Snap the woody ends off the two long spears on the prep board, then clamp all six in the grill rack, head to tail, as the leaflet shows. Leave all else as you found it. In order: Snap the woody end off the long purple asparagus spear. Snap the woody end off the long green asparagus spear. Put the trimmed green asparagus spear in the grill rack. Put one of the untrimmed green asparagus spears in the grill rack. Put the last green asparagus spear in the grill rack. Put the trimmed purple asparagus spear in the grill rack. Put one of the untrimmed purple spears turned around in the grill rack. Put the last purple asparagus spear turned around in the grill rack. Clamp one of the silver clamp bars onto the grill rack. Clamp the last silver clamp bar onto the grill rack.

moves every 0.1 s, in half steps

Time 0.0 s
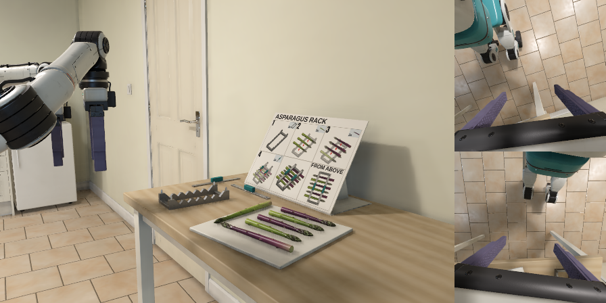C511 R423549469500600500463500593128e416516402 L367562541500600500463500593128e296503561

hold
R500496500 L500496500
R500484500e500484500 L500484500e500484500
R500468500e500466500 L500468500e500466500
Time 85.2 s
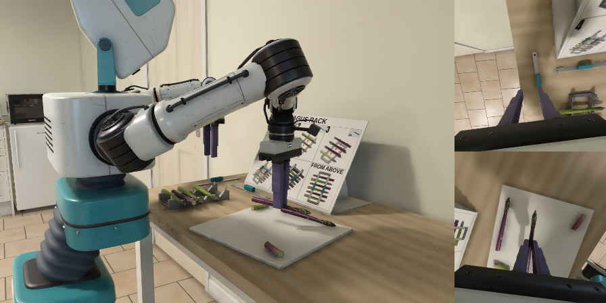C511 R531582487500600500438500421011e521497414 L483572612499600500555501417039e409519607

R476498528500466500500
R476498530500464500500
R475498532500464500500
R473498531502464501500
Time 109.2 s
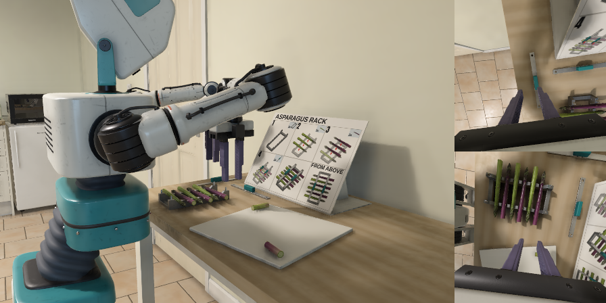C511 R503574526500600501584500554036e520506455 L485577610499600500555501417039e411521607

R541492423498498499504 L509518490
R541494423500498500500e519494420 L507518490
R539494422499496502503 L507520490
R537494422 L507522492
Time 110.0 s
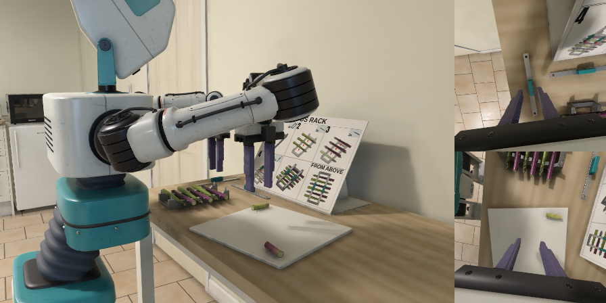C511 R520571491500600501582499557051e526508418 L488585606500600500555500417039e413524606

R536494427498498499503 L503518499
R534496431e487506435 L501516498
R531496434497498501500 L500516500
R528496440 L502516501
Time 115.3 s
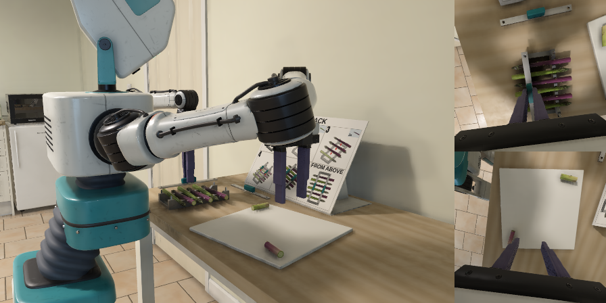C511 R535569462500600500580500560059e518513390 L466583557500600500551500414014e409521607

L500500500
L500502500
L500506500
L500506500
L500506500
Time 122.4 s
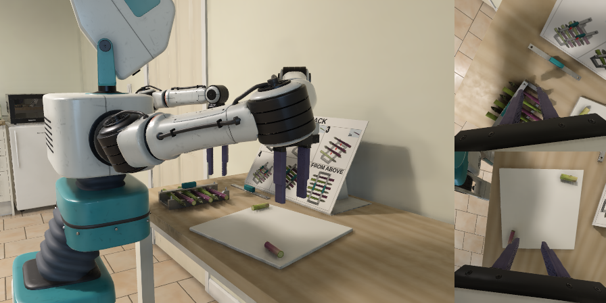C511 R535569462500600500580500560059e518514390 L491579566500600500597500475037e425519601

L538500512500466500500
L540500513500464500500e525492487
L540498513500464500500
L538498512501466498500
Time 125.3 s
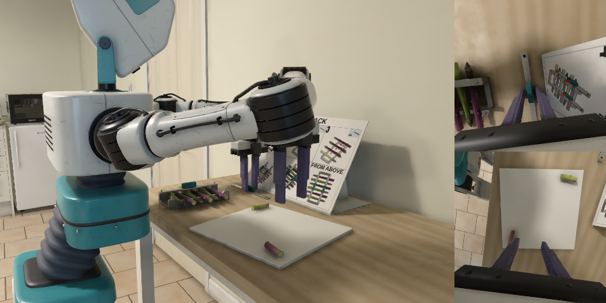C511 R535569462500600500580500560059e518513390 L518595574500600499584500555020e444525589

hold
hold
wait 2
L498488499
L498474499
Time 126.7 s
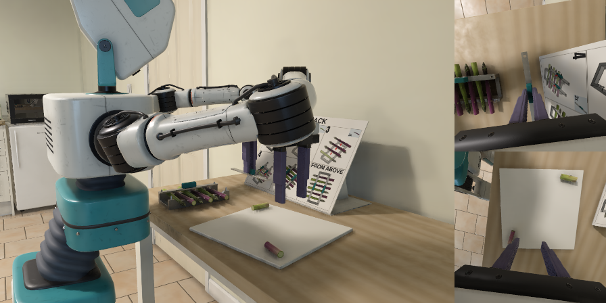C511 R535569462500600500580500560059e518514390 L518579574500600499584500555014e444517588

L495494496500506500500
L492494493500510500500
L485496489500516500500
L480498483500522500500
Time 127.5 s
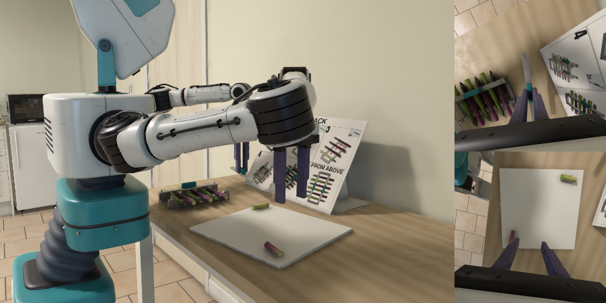C511 R535569462500600500580500560059e518514390 L510578568500600500596500526014e439517592

L467498473500534500500
L469498473499534502500
L471500474497534501500
L470498476497534501500
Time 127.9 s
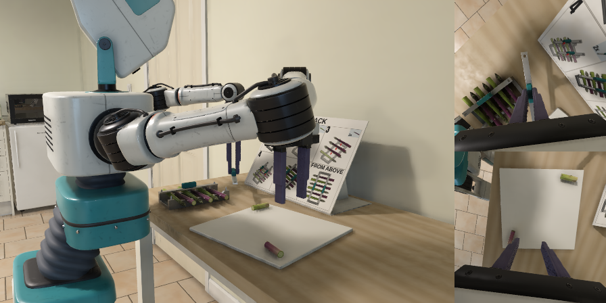C511 R535569462500600500580500560059e518513390 L503577562500600499600500500014e435517595

L468498475500534500500
L468500475500534500500
L470500476499536502500e490496505
L470498476499536502500
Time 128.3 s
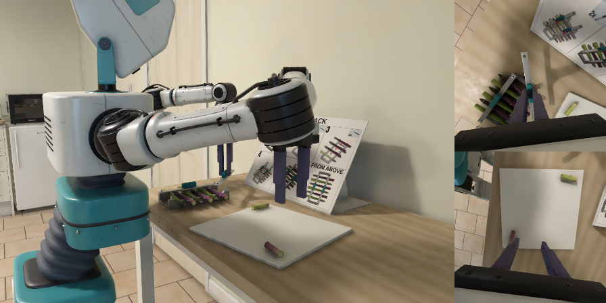C511 R535569462500600500580500560059e518513390 L496578556500600499596500473014e433517597

L468498475500534500500
L468500475500534500500
L470500476500534500500
L470500476499534502500
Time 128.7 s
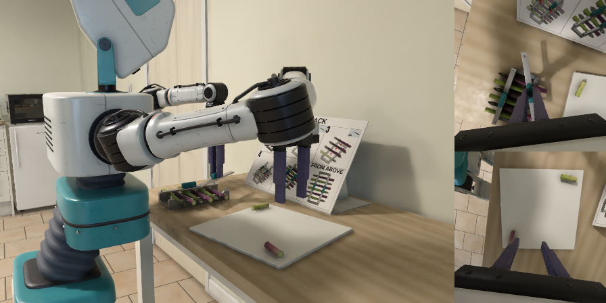C511 R535569462500600500580500560059e518513390 L489577551500600500585500448014e431517598

L469500478499534502500
L470500476500534500500
L470500476500534500500e495496503
L472502476500532500500
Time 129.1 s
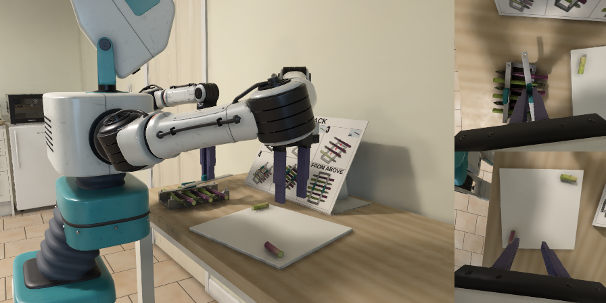C511 R535569462500600500580500560059e518513390 L482578545500600500569500427014e429517599

L475502479500528500500
L478504483499524502500
L483504486499518502500
L489504488500512500500
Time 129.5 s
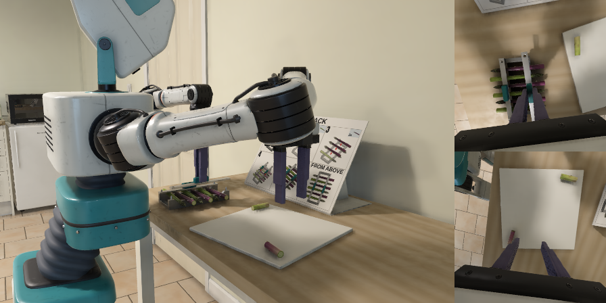C511 R535569462500600500580500560059e518513390 L477578541499600500554500416014e429518599

L495504494500506500500
L499506497
L500508500498502499500
L500508500
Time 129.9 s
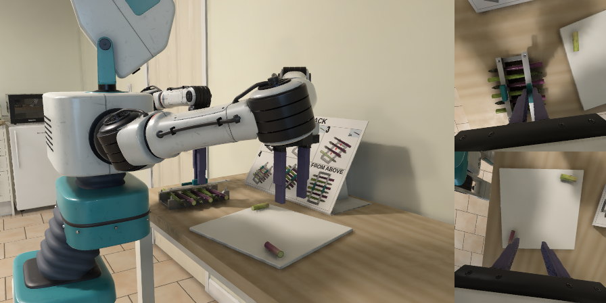C511 R535569462500600500580500560059e518513390 L477580540500600500551500414014e429519599

L500508500500500500500
L500510500
L500508500
L500506500
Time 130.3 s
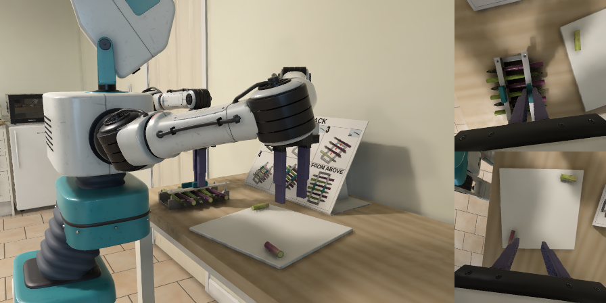C511 R535569462500600500580500560059e518513390 L477582540499600500551500414014e429520599

hold
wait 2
L500500500
L500502500
L498504499
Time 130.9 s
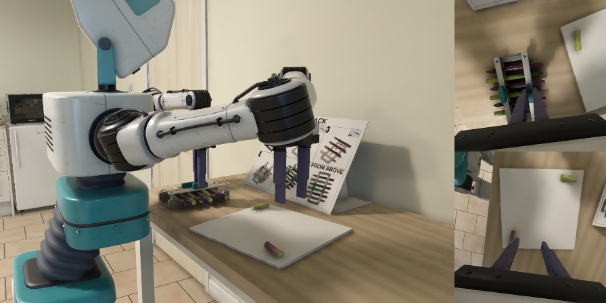C511 R535569462500600500580500560059e518513390 L477583540500600500551500414014e430520599

L498504499
L500506500
L500508500
L500508500
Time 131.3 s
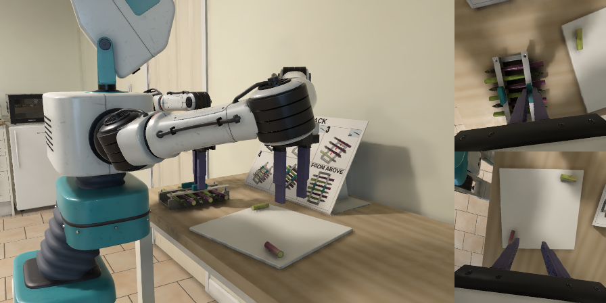C511 R535569462500600500580500560059e518513390 L477584540499600500551500414014e430521599

L500508500
L500508500
L500506500
L500504500
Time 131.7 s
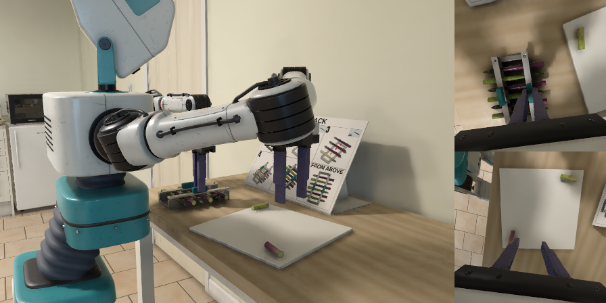C511 R535569462500600500580500560059e518513390 L477586540500600500551500414014e430522599

L501504498
hold
L500500500
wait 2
L500500500
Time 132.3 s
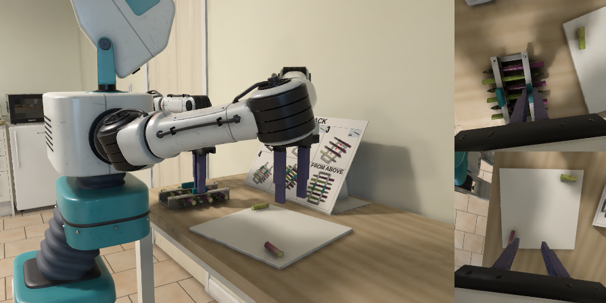C511 R535569462500600500580500560059e518513390 L477587540500600500551500414014e430523599

L500502500
L498504499
L498504499
L500506500
L500508500
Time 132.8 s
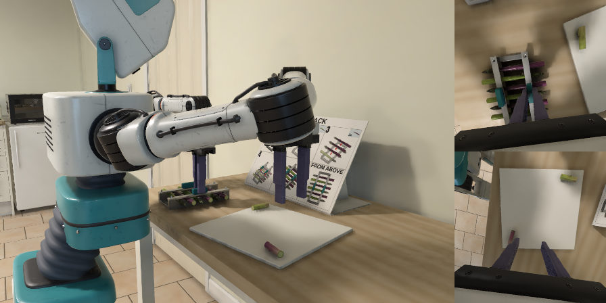C511 R535569462500600500580500560059e518513390 L477587540499600500551500414014e430523599

L500510500
L500512500
L500514500
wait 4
L500512500
L500508500
L500504500
L502502501
L502498501
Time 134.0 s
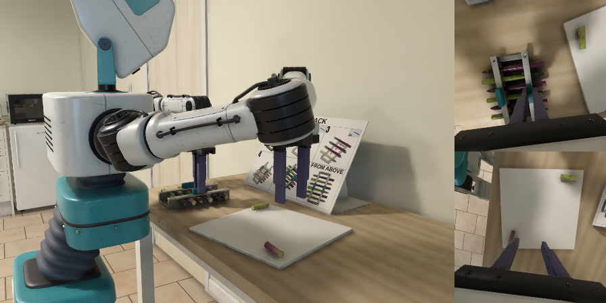C511 R535569462500600500580500560059e518513390 L477587540499600500551500414014e430523599

L500494500e501488498
L500492500
L501490498
hold
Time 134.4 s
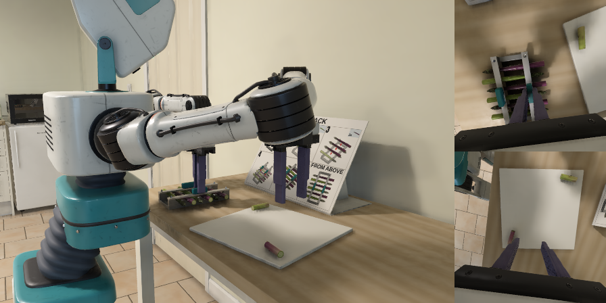C511 R535569462500600500580500560059e518513390 L477587540500600499551500414014e429522599

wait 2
L500496500
L500498500
L500500500
L500502500500500500523
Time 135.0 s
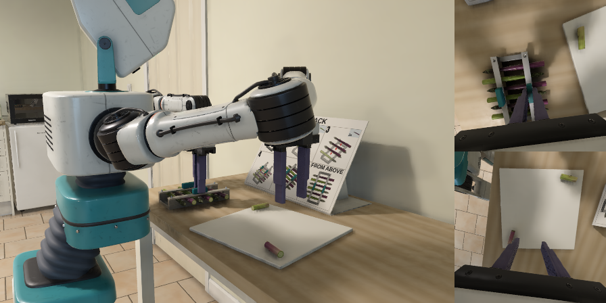C511 R535569462500600500580500560059e518513390 L477587540499600500551500414014e430522599

L500500500500500500500
hold
hold
hold
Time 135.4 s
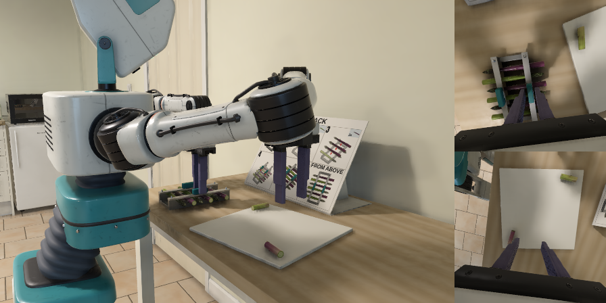C511 R535569462500600500580500560059e518513390 L477587540500600500551500414036e430522599

hold
hold
hold
L497492501
L497484501
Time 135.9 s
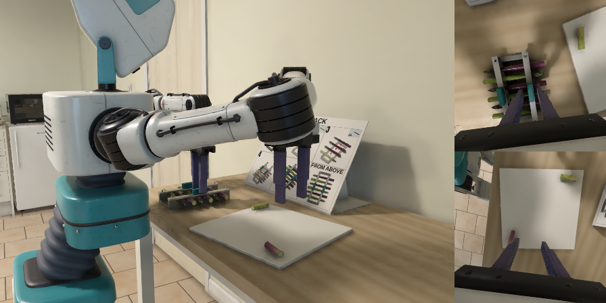C511 R535569462500600500580500560059e518513390 L477586540500600500551500414037e430521599

L500476500
L502470501
L500466500
L500466500
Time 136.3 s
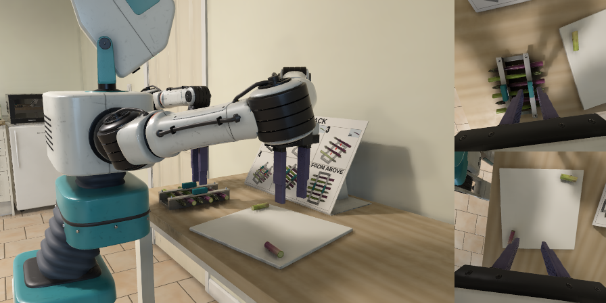C511 R535569462500600500580500560059e518513390 L477579540500600500551500414037e429519599

L500470500
L500474500
L498478506
L496482513500498500505
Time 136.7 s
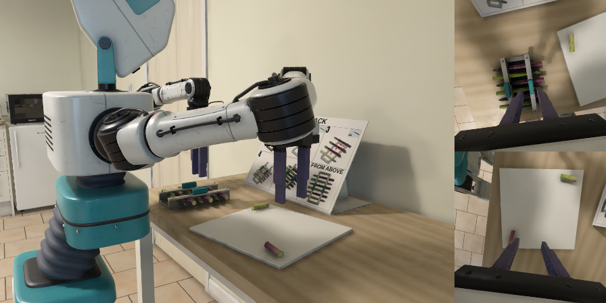C511 R535569462500600500580500560059e518513390 L476573541500600500551500414037e429516599

L493484523
L490484530500496500500
L487484540500496500500
L484484550500496500503
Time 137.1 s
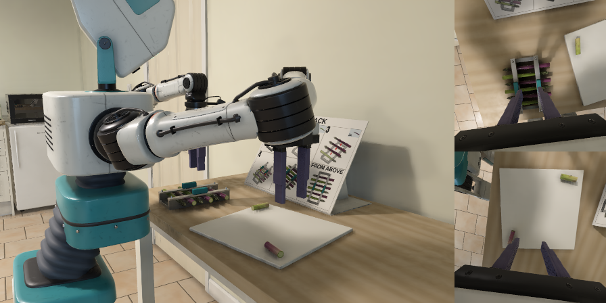C511 R535569462500600500580500560059e518513390 L474570549500600499553500415045e423515602

L484486558502494501500e452496518
L484486562502492501504
L484486564500492500500
L481486565500494500503
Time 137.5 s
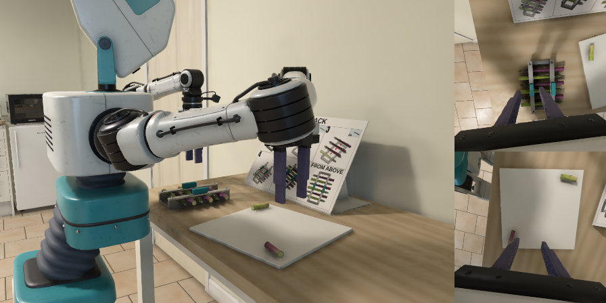C511 R535569462500600500580500560059e518513390 L470566563500600499558499419052e412516606

L481486567500494500500
L481488567502492501503
L481490565502492501500
L482488564500494500503
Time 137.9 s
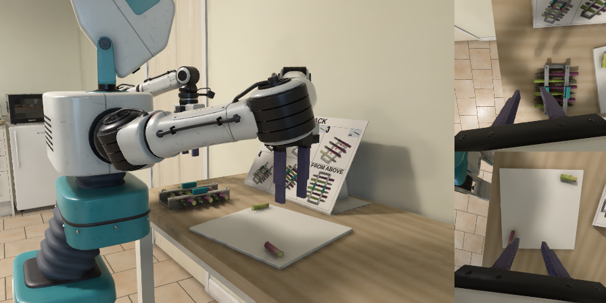C511 R535569462500600500580500560059e518513390 L466564577500600499562499422058e401518608

L483490560500494500500
L487492553502494501500e472498502
L490494545502496501500
L492496537502496501503
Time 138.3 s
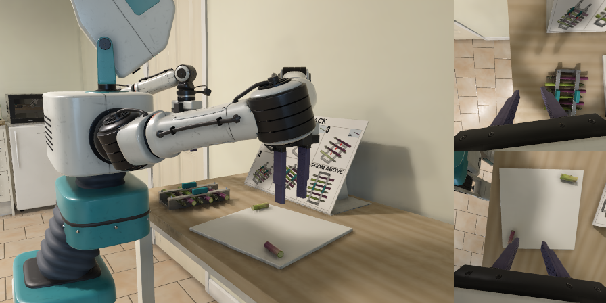C511 R535569462500600500580500560059e518513390 L463562589500600500565500424061e394518609

L493498527
L496500518500498500500
hold
hold
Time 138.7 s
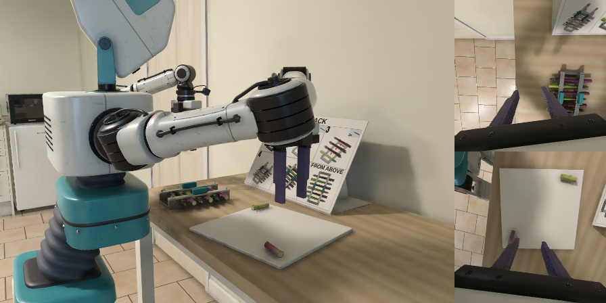C511 R535569462500600500580500560059e518513390 L462562592500600499566499425061e392519609

hold
hold
hold
hold
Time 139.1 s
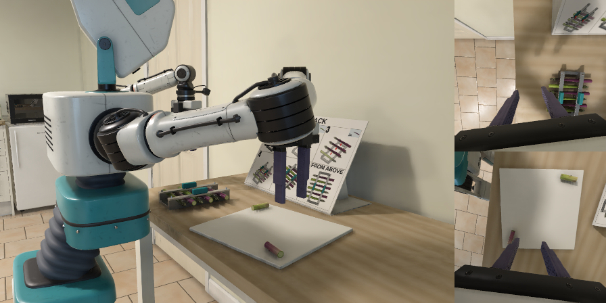C511 R535569462500600500580500560059e518513390 L462562592500600500566500425061e393519609

hold
hold
hold
hold
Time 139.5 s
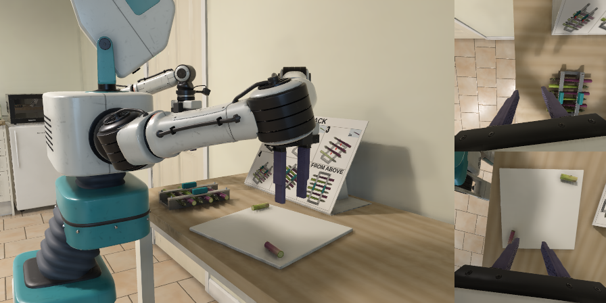C511 R535569462500600500580500560059e518513390 L462562592500600500566500425061e393519609

done
